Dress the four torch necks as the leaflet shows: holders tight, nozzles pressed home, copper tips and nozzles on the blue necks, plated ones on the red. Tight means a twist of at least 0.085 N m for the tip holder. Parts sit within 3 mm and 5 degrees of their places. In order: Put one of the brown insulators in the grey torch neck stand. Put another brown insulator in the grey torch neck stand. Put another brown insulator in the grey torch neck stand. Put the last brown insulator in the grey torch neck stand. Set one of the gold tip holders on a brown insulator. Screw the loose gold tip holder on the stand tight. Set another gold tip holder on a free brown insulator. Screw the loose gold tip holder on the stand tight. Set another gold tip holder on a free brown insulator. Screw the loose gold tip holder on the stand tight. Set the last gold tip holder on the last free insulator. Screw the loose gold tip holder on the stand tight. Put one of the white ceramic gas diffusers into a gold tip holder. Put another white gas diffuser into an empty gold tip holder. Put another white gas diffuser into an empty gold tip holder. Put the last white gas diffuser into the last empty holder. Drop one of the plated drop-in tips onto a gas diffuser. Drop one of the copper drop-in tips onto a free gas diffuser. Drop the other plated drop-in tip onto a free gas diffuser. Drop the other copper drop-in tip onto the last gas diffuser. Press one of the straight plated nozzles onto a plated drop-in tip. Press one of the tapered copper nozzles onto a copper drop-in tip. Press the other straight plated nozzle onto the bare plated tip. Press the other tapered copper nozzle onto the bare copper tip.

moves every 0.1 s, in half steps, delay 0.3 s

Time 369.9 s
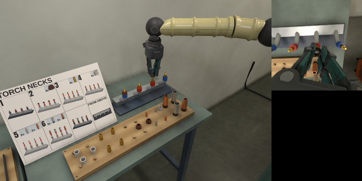C535 R518624469500600500597500526017e636565442

R501504499
R501510499
R500516497
R500518497
R500516500
R500514500
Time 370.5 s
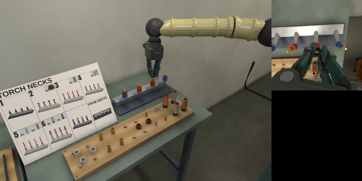C535 R519625469500600500597500526017e636566442

R499514499
R499514499
R500514500
R500514500
R500512500
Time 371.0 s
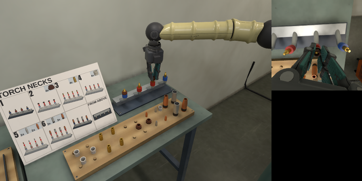C535 R519630469500600500597500526017e636568443

R500510500
R500506500
hold
hold
R501500499500500500510
